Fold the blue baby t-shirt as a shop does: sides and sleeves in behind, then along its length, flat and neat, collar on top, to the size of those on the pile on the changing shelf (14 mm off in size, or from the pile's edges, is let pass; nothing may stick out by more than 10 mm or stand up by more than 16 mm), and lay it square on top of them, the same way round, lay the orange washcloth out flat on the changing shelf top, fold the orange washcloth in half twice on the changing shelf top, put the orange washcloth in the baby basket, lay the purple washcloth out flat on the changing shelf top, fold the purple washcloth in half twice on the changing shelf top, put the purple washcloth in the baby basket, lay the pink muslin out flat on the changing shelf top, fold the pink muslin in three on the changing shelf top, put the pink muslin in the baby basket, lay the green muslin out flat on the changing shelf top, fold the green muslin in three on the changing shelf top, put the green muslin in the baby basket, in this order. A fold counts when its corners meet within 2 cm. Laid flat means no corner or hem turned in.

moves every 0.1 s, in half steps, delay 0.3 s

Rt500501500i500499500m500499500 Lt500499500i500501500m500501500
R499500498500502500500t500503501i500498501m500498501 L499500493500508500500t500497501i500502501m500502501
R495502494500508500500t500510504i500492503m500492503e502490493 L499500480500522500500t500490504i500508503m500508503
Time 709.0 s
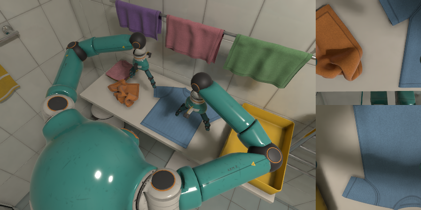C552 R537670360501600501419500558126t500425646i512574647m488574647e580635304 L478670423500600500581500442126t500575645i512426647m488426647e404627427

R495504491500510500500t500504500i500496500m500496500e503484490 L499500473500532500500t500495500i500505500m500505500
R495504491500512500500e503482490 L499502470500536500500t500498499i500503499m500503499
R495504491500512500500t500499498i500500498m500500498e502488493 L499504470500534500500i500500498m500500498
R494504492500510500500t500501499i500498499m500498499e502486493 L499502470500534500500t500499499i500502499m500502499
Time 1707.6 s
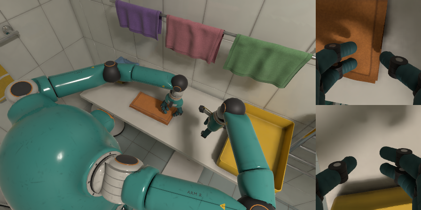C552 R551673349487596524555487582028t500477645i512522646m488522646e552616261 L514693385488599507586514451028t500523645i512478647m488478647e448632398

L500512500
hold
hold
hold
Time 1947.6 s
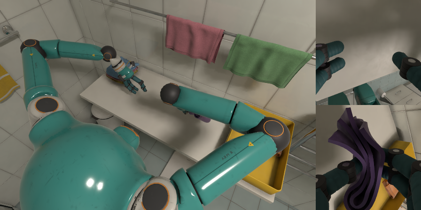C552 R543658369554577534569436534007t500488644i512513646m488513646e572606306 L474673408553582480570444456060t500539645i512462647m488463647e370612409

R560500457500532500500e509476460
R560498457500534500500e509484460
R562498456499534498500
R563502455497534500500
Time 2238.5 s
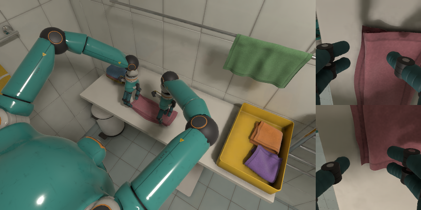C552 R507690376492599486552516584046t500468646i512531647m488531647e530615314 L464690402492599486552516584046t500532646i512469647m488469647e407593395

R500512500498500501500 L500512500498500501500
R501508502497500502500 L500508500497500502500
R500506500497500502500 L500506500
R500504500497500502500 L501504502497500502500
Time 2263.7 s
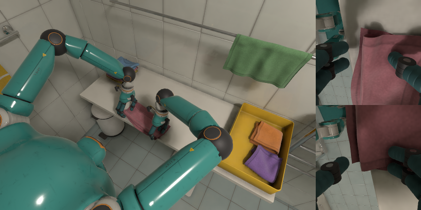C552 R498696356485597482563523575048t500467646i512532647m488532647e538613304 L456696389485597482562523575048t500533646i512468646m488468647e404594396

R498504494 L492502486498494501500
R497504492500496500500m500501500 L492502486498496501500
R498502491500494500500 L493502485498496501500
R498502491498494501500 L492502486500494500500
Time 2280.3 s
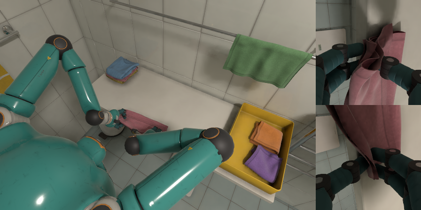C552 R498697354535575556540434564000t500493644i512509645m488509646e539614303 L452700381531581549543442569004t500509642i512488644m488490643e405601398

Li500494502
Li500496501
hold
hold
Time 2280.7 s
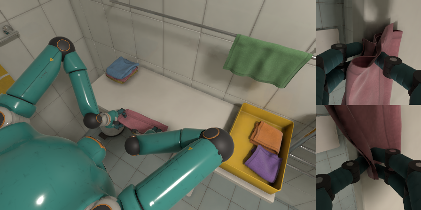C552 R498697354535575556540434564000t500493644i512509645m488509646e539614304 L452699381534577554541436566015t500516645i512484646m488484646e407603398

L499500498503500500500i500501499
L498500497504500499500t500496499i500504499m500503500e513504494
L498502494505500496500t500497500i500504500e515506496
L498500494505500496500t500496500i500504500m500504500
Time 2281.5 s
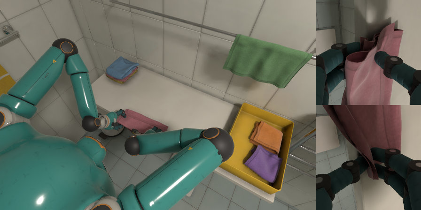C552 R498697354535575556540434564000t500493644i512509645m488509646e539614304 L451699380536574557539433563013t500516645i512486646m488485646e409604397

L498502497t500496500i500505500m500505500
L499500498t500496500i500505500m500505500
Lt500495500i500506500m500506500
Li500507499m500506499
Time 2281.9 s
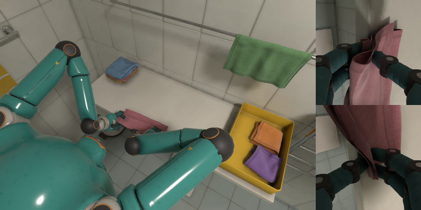C552 R498697354535575556540434564000t500493644i512509645m488509646e539614304 L451699379537572559538430561002t500510645i512492647m488491647e411607397

Lt500498499i500507499m500508499
Lt500491496i500508496m500507497
Lt500485493i500512494m500511494
Lt500480490i500515492m500514492
Lm500514493
Lt500481491
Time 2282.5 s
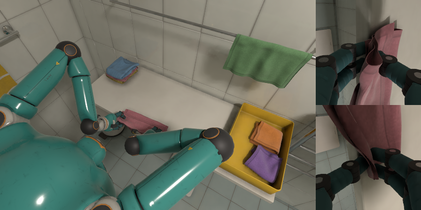C552 R498697354535575556540434564000t500493644i512509645m488509646e539614304 L451699379537572559538430561000t500511647i512494648m488494648e411607397

hold
R500496500 L500496500498500501500
R501490502 L502488503494500502500
R502484503498500501500 L504482505492500503500
R501480504497500502500 L505478509494500505500
R503478508494500502500 L507476512492500506500e474456500
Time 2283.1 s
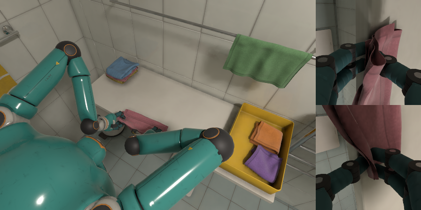C552 R498696354535575556540434564000t500493644i512509645m488509646e539613303 L451698379536572559539431561000t500510646i512494648m488494647e410605397

R509476511489500506500 L511474517488500507500e465450497
R511474517486500508500 L513474520485500510500e458450498
R513468523485500510500 L517472528483500511500e456452496
R514472524483500511500 L515476529483500511500e462456494
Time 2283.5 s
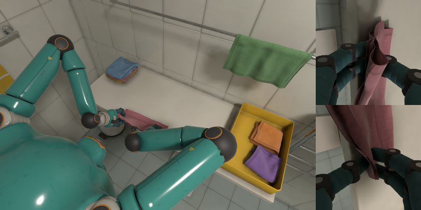C552 R498692355534577554541436565000t500493644i512509645m488509646e539610302 L451694381534576555541435565000t500510646i512494648m488494647e406599397

R516468526485500510500 L517472528483500508500
R514466524486500508500 L518470526485500507500
R511470520486500508500 L513474523486500508500
R509470518488500507500 L511472520488500507500
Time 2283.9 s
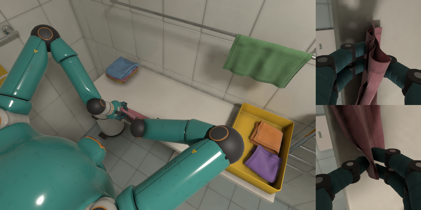C552 R501687359528585545545447572000t500493644i512509645m488509646e540602298 L454689386528585545545447572000t500510646i512494648m488494647e398589397

R511470517488500507500 L512470518488500507500
R510470515489500509500 L511472517488500507500
R510470515489500509500 L510472515488500507500
R508470514488500507500 L508472514488500507500
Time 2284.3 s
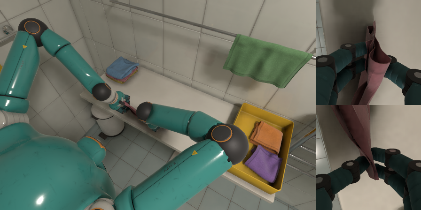C552 R504679363522591535548459577000t500493644i512509645m488509646e538595295 L458682391522591535548458577000t500510646i512494648m488494647e391582395

R507470515488498507500 L508470514489500509500
R506474511489498506500 L504476512491500507500
R504488505 L502488506
hold
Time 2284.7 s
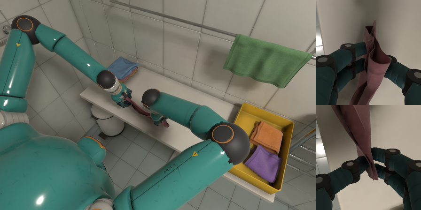C552 R505674366517595528551467580000t500493644i512509645m488509646e538593295 L460677393518594528550467580000t500510646i512494648m488494647e389580394

L500500500
hold
hold
hold
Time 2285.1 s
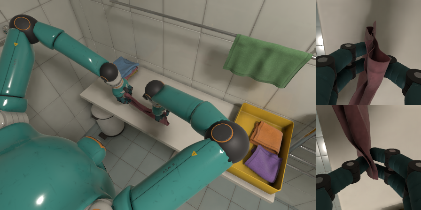C552 R506671367514596523551473582000t500493644i512508645m488508646e538592295 L460674395515596524551472582000t500510646i512494648m488494647e388580394

R502500499
hold
hold
hold
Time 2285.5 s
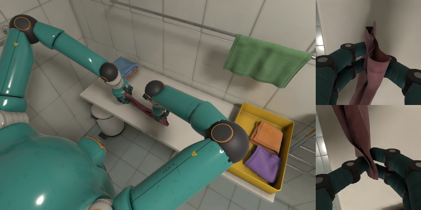C552 R506671367514596523551473582000t500493644i512508645m488508646e538592295 L460674395515596524551472581000t500510646i512494648m488494647e388580394

R501500502
hold
hold
hold
R495496494501512502500e494488502 L510496513501510502500e502498499
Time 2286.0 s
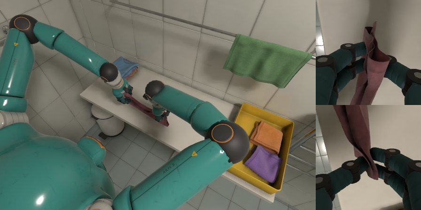C552 R506671367514596523551473582000t500493644i512508645m488508646e538592295 L460674395515596524551472581000t500510646i512494648m488494647e388580394

R488492489501522502500 L520492525501522502500e504500499
R484490487502526503500 L522490528502526503500e502506503
R484488490502526503500 L522486528502526503500
R486492488500524503500 L521492527502524503500
R484490490500524503500 L524490527502524503500
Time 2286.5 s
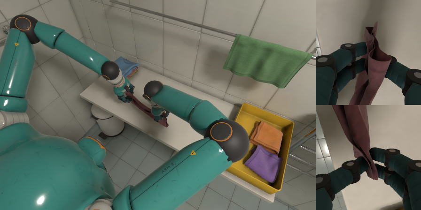C552 R505670366516596523559472576000t500493644i512508645m488508646e536589295 L463673398516596523559472576000t500510646i512494648m488494647e389580394

R484490490502526503500 L524490524502526503500
R484490490502526503500 L523492523502526503500
R483490491502526503500 L523490520503526500500
R483492491501526504500 L524492517501524502500
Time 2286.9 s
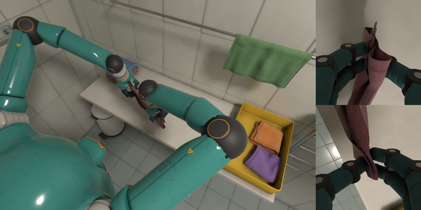C552 R502668364518596521571473565000t500493644i512508645m488508646e535588296 L467671403517596521571473565000t500510646i512494648m488494647e390582395

R484492492500524503500 L522492515502524503500
R484492492500524503500 L521492514502526503500
R482492494502524503500 L520492512502526503500
R481492492502526503500 L519492511502524503500
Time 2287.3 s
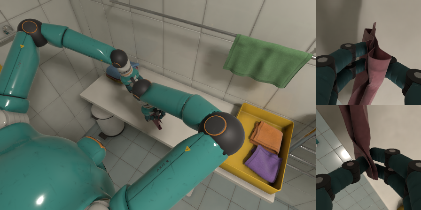C552 R498665361519596519584474547000t500493644i512508645m488508646e533585298 L473668407520596519584474548000t500510646i512494648m488494647e392585396

R481492492502526503500 L518492506504524502500
R484494492501526502500 L517494505504526502500
R482496494501526502500 L518494503504526502500
R481496495501524502500 L517496502503524500500
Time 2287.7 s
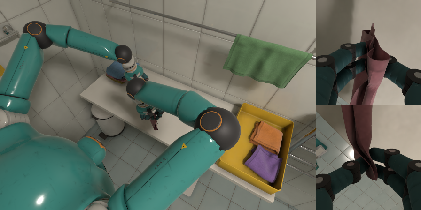C552 R495664360520596517591475532000t500494644i512508645m488508646e531584299 L477667410521596517591475533000t500510646i512494648m488494647e394587397

R481494495503524500500 L517494499503524500500
R481494495504526502500e480486511 L517494499503526500500
R479494496504526502500 L520496497504526502500
R479496496503524500500 L522496495504524502500
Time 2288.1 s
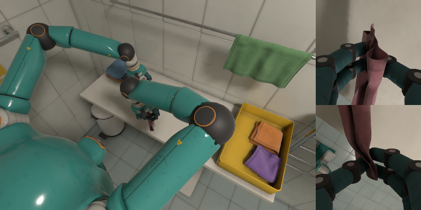C552 R491663359522596515596476514000t500494644i512508645m488508645e528582301 L481666410523596515596475514000t500510646i512494648m488494647e395589397

R478498497503524500500 L522496495503524500500
R477496500503526500500 L523494494504526499500
R476494499503526500500 L524496491504526499500
R476494499503526500500 L524496491503524500500
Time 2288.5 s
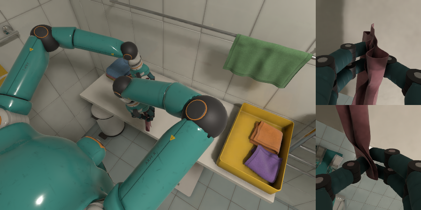C552 R486662358525596513597476493000t500494644i512508645m488508645e523579305 L486665409524596513597476493000t500510646i512494648m488494647e399591397

R477496500504524502500 L525496490503524500500
R476498502504524502500 L527496489506526501500
R476496502503526500500 L527496486506526501500
R474496503503526500500 L527496486503526500500
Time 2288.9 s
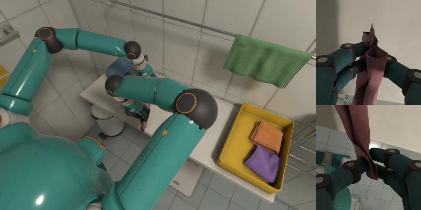C552 R481660358527596511594477476000t500494644i512508645m488508645e519578307 L490664408526596510594477477000t500510646i512494648m488494647e401592397

R473498501503526500500 L524498486503524500500
R476498502503522500500e472488512 L524498486503522500500
R486498501503514500500e482490507 L517498489503514500500e515496493
hold
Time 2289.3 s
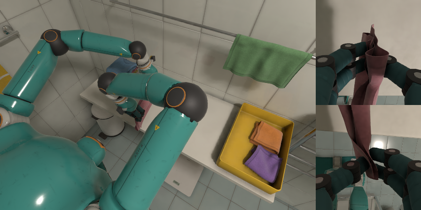C552 R475660358528596508587478456000t500494644i512508645m488508645e513577312 L497663404528596508587478456000t500510646i512494648m488494647e407595396

hold
hold
hold
hold
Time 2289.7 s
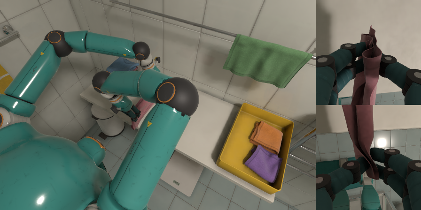C552 R473660358528596507583479448000t500494644i512508645m488508645e511576312 L500663402528596507583479448000t500510646i512494648m488494647e409594395

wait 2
B501498500
B501495500
B502491500
B503488500
B503485500
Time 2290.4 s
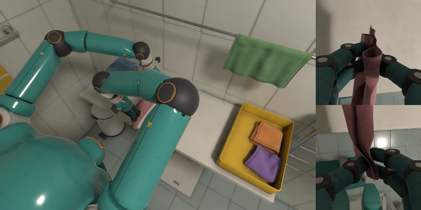C552 R473659358528596507583479448000t500494644i512508645m488508645e511576312 L500663402528596507583479449000t500510646i512494648m488494647e409594395

B504483500
B505480500
B505477500
B505475500
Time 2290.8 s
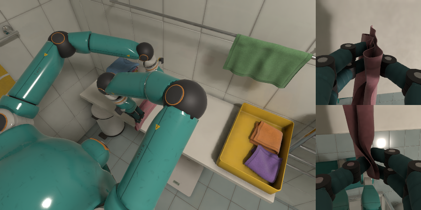C552 R479660356528596507583479448000t500494644i512508645m488508645e517576310 L505663400528596507583479449000t500510646i512494648m488494647e415594392

B506472500
B507470500
B507468500
B508467500
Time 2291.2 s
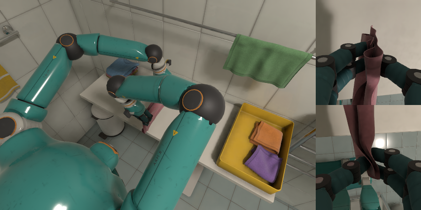C552 R488660352528596507583479448000t500494644i512508645m488508645e527576305 L515663396528596507583479449000t500510646i512494648m488494647e425594388

B508465500
B508463500
B508462500
B509462500
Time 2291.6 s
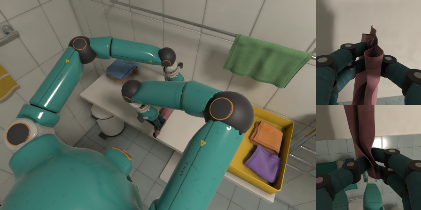C552 R499660347528596507583479448000t500494644i512508645m488508645e537576301 L526663391528596507583479449000t500510646i512494648m488494647e435594384

B509461500
B509460500
B509460500
B509460500
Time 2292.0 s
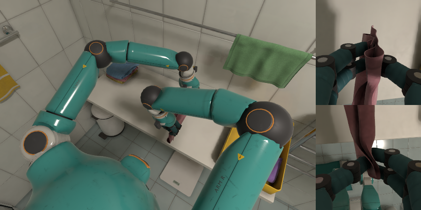C552 R517659340528596507583479448000t500494644i512508645m488508645e557576293 L543662384528596507583479449000t500510646i512494648m488494647e455594376

B509460500
B509461500
B509462500
B508463500
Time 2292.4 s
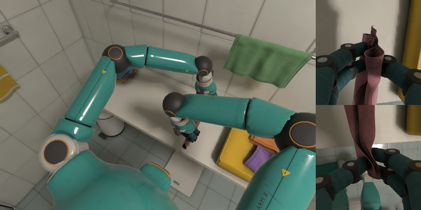C552 R533659333528596507583479448000t500494644i512508645m488508645e573576286 L560663377528596507583479449000t500510646i512494648m488494647e471594369

B508464500
B508466500
B508467500
B507469500
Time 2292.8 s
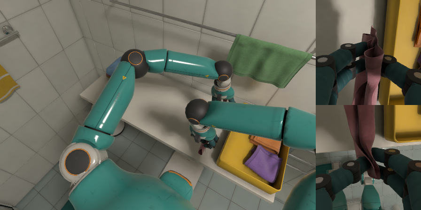C552 R549660327528596507583479448000t500494644i512508645m488508645e589576280 L575663371528596507583479449000t500510646i512494648m488494647e486594362

B507471500
B506473500
B505475500
B505478500
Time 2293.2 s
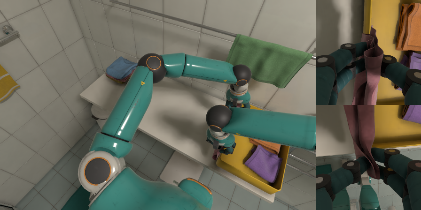C552 R562660321528596507583479448000t500494644i512508645m488508645e601576275 L589663365528596507583479449000t500510646i512494648m488494647e499594357

B505480500
B504483500
B503486500
B502490500
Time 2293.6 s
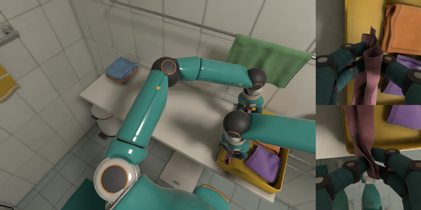C552 R572659317528596507583479448000t500494644i512508645m488508645e611576271 L598662361528596507583479449000t500510646i512494648m488494647e509594353

B501493500
B501496500
hold
hold
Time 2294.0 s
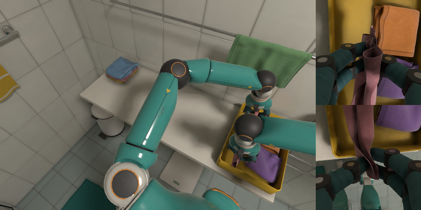C552 R577659315528596507583479448000t500494644i512508645m488508645e615576269 L604663359528596507583479449000t500510646i512494648m488494647e513594351

hold
hold
hold
hold
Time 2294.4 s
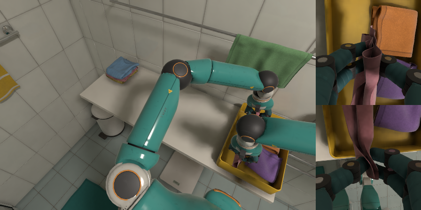C552 R578660315528596507583479448000t500494644i512508645m488508645e615576269 L604663359528596507583479449000t500510646i512494648m488494647e513594351

hold
R527500492499500498500 L528500490
R555500482 L555502482499500498500
R568502476499500498500 L568504476
R565504479498500497500 L567504478499500496500
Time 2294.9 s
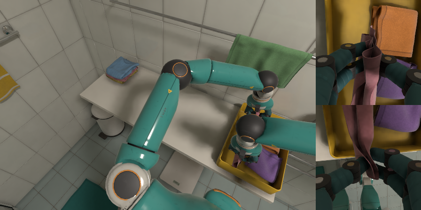C552 R578659315528596507583479448000t500494644i512508645m488508645e617576268 L605663359528596507583479449000t500510646i512494648m488494647e516595350

R562504481 L561504480
R558504482498500497500 L556504484
R558506482498500497500e529502466 L558506482499500496500
R558510482499500496500e525498467 L559510481
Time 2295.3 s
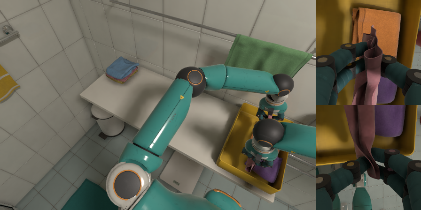C552 R592660310530595506583477448000t500494644i512508645m488508645e627577260 L619663354530595505583477449000t500510646i512494648m488494647e528599344

R556512484 L556514484499500496500
R553518483498500497500 L552522484
R551514487 L554510488499500496500
R546520484498500497500 L547520485e558542431
